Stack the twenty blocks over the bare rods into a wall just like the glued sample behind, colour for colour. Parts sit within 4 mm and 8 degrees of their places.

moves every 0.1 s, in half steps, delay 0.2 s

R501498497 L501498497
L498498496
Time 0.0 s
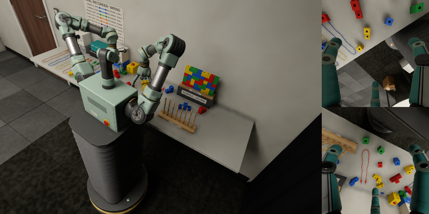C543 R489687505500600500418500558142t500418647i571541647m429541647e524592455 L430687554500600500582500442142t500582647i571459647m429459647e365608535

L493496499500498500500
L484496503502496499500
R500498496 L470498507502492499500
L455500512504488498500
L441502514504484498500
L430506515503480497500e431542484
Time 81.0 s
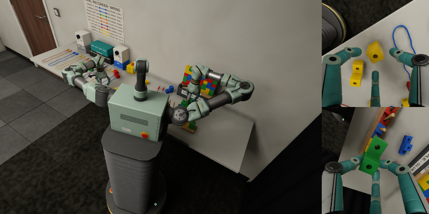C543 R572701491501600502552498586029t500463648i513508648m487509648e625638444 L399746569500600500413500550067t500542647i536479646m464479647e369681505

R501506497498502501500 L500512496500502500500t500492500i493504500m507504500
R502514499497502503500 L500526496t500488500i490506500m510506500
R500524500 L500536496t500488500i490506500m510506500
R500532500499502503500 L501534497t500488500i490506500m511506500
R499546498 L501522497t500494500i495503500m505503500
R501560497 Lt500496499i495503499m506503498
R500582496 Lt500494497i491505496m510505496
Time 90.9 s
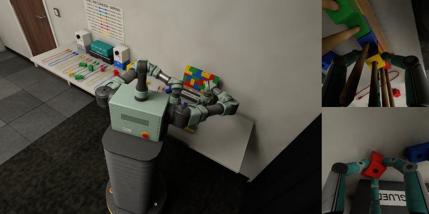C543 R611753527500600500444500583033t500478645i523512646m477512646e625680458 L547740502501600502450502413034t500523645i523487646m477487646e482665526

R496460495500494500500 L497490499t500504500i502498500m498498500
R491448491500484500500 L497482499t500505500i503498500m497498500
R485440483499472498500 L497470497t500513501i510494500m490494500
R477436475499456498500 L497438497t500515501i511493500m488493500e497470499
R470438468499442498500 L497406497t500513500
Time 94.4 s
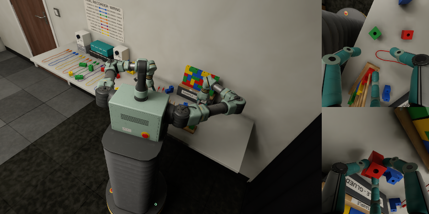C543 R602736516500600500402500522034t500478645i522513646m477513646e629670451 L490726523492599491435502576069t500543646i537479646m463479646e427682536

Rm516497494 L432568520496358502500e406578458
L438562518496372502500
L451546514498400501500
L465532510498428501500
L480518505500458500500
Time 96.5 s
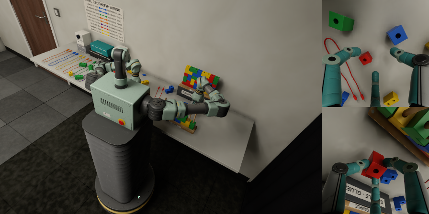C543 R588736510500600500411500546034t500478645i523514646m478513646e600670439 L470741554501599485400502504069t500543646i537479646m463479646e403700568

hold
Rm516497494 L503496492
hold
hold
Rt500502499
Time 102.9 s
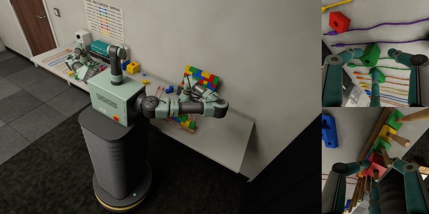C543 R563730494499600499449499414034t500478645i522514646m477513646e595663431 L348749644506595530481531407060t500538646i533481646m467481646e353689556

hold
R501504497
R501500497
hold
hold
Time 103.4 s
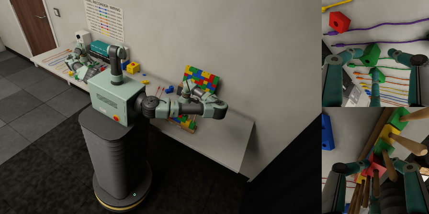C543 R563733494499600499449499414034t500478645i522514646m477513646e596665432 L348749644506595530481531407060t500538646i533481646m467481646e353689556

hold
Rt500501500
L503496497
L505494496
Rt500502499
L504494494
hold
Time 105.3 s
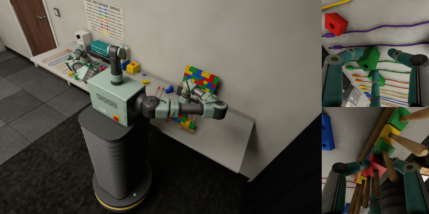C543 R563733494499600499449499414034t500478645i522514646m477513646e595665432 L348752643506595530481531407060t500538646i533481646m467481646e354691556

Li492504500m508505500
Li490506501m510506501
Li490506501m511506501
Li491505500m510505500
Lm507504499
Li489505498m511506497
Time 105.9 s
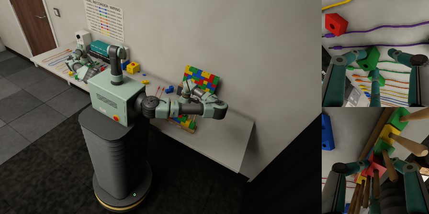C543 R563733494499600499449499414034t500478645i522514646m477513646e595665432 L348752643506595530481531407046t500538646i524487648m476487648e353691556

Li485506496m515507495
Li483505495m518506494
Li480504493m520504492
Li478502491m522501491
Li477500491m524499491
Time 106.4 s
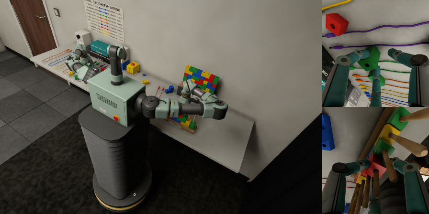C543 R563733494499600499449499414034t500478645i522514646m477513646e596665432 L348752643506595530481531407042t500538646i522490648m477491648e353691556

hold
hold
Ri484496494
Le508512503
hold
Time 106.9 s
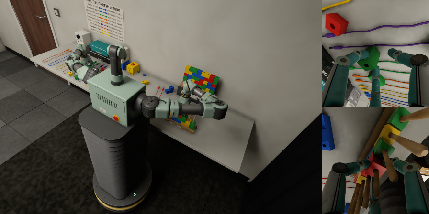C543 R563733494499600499449499414034t500478645i522514646m477513646e595665432 L348752643506595530481531407043t500538646i522488648m478488648e353691556

Le514524502
Le518528505
hold
Rt500501500 Le518524505
hold
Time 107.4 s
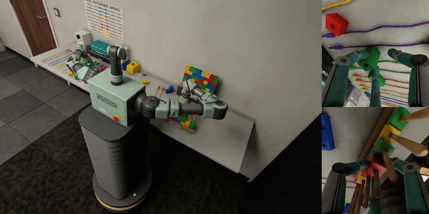C543 R563733494499600499449499414034t500478645i522514646m477513646e596665432 L348752643506595530481531407043t500538646i522488648m478488648e355695556

hold
Ri484496493
hold
hold
Ri488497496m512497496 L501492497
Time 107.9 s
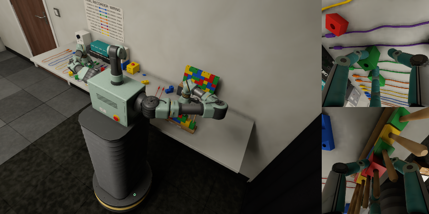C543 R563733494499600499449499414034t500477646i522513646m477513646e595665432 L348752643506595530481531407043t500538646i522488648m478488648e356696556

R501494497t500501500i496499499m504499499 L501482497
R501484497t500499500i501500500m499500500 L504466494
R501468497t500498500i502501500m498501500 L508448490502502499500
R501438497t500496500i502502500m498502500 L528432476502508499500
R500410496t500495500i503502500m497503500 L553420458500518500500
R500396496t500488500i508505500m492505500 L588414433500528500500e436458452
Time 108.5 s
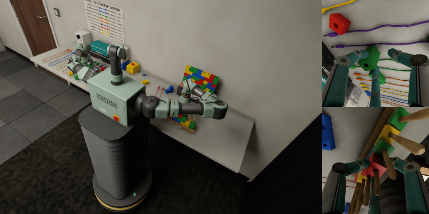C543 R563731494499600500449499414038t500476646i525514646m475514646e595663431 L349748643506595530481531407043t500538646i523488648m478488648e353694554

R498400496t500489501i507504500m493504500 L620412412498538501500e434446449
R498426505498506501500 L645412393497546499500e442448452
R499452516496512502500 L658412385497550499500e456448463
R497476537496526502500e496478548 L665412380497552499500e473456479
R496488557495540504500 L664412378497552499500e488466492
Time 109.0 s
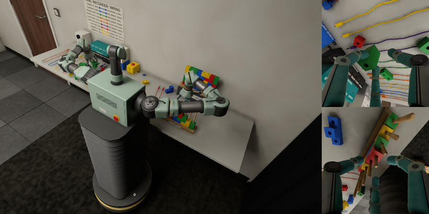C543 R563713494499600499447499415059t500463647i532519646m468519647e595656432 L371730628513595528460531414043t500538646i523488648m478488648e342685545

R491494577494554505500 L664414378496552500500
R489498591494564507500 L662412379497552499500
R489498600494570507500 L660412380497552499500
R488498603495572509500 L661412381498552501500
R489498604495572509500 L659418382498552501500
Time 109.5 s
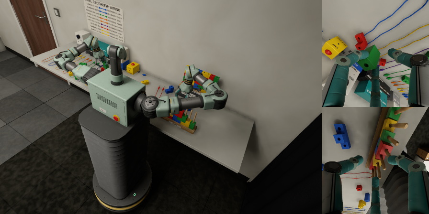C543 R561712507495600496425494434059t500463647i532519646m468519647e593654446 L399716608519596522436529429043t500538646i523488648m478488648e342681547

R490498602497572508500 L660428384498552501500
R490498602498572510500 L661442386500552500500
R488498603500572509500 L663458385500552500500
R488498603501574511500 L662472383500554500500
R488498603501574511500 L664484382498554501500
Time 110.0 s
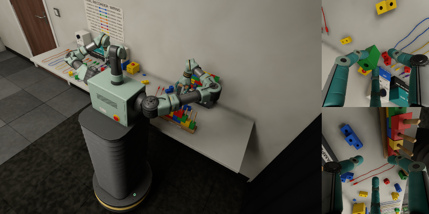C543 R559712527488599497404487476059t500463647i532519646m468519647e589656463 L429703586524596513416528454043t500538646i523488648m478488648e360684562

R488498603502574510500 L664490382498554501500e671496575
R488498603502574510500 L664494382498552501500e681490564
R488500603504574509500 L664494382500552500500
R488504603504574509500 L661496381500552500500
R486518603506574508500 L661496381501552502500
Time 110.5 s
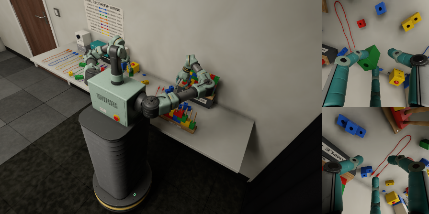C543 R557712548482598505405481523059t500463647i532519646m467519647e583660477 L460701564526596504405526485043t500538646i523488648m478488648e392683576

R486536603506574508500 L662496383501552502500
R486562603509574509500 L662496383500552500500
R485582602509572509500 L662496383500552500500
R486598594508568507500 L661498381500550500500
R487606587509562505500 L659498382500550500500
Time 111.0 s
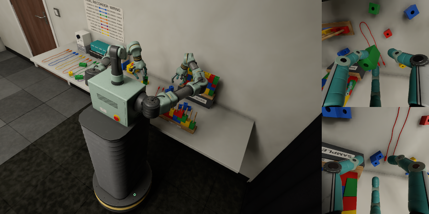C543 R555718568481597517428474564059t500463647i532519646m467519647e575669489 L491701542525597495405525518043t500538646i523488648m478488648e431680577

R489602567508550503500 L649498389500548500500e661488430
R491594548505536502500 L635498400500544500500
R493572528504522500500 L607498422502534499500
R495552513 L575498443502524499500
R495530504 L542498467501514497500
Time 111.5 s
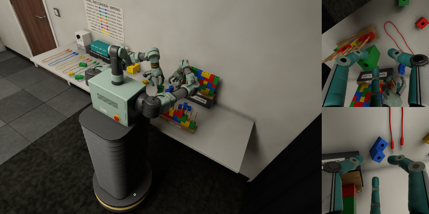C543 R554737583485595527456469584059t500463647i532519646m467519647e568682497 L520701521520597488415524547043t500538646i523488648m478488648e462677564

L518496483
hold
hold
hold
hold
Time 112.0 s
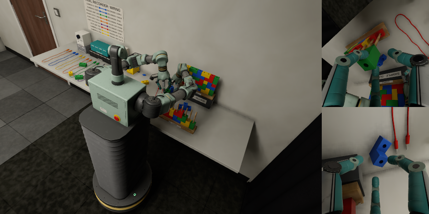C543 R554743585487595528458469585059t500463647i532519646m467519647e567684497 L527701515520597487419524554043t500538646i523488648m478488648e467676560

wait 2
R497496497 L496498500
R495494498 L494498501
hold
R495494498 L494498501
hold
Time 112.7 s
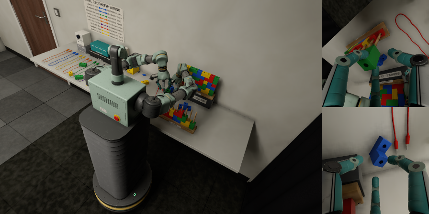C543 R553743584487595528458469585059t500463647i532519646m467519647e567684497 L527701515520597486419524554043t500538646i523488648m478488648e466676561

hold
hold
R495510498 L495506498497500499500
R495524498498502501500 L492514497495500498500
R495540498 L492524497
R495548498 L493530499497500497500
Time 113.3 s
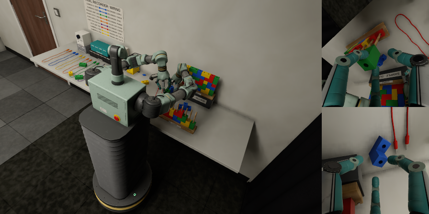C543 R553744584487595528458469585059t500463647i532519646m467519647e566685497 L527702515520597486420525554043t500538646i523488648m478488648e466678561

R495544498500500500500 L496536500
R497534497 L496542500497500497500
R497520497 L496548500490500487500
L494556501481500473500
L492560502475498461500
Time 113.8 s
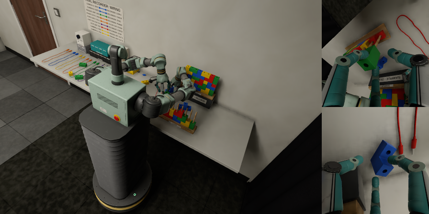C543 R553752584486595528459469586059t500463647i532519646m467519647e565690497 L526709515523596483420528553043t500538646i523488648m478488648e463685562

L492564502474498457500
L492564502480498465500
L493566499
L497578497
L497592497
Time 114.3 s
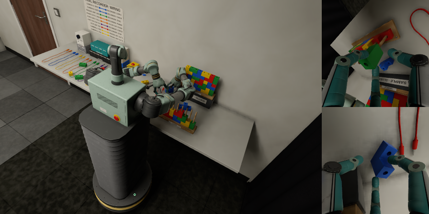C543 R552752585487595528459469586059t500463647i532519646m467519647e565690497 L526721515543585470429553547043t500538646i523488648m478487648e450710561

L497594497
L497582499
L497562499
L499542498
hold
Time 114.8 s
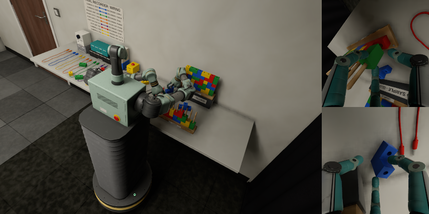C543 R553752585486595528459469586059t500463647i532519646m467519647e565690498 L526738515544584469430554546043t500538646i523488648m478487648e443721556

L498510496
hold
hold
hold
hold
